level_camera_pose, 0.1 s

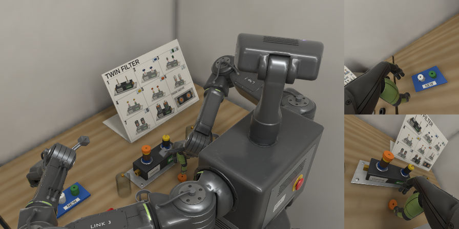R 34 974 932, -1 100 0, -30 -1 95, 42, tips 15 18 124, 24 75 125, 6 76 125, -10 40 66, -21 40 59. L -365 892 762, 0 100 0, 84 0 -55, 47, tips 15 -16 124, 24 -78 125, 6 -77 125, -10 -40 66, -22 -39 60. Base. Camera 1862, 0 62 78, 100 -1 0
R509744483499600500470499595042t500500500i500500500m500500500r500500500l500500500 L409723441500600500584500445047t500500500i500500500m500500500r500500500l500500500 B500500500

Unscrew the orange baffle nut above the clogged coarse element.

R501733485500600500471500596042m500501500r500500499 L409723440500600500584500445047r500500501l501500500
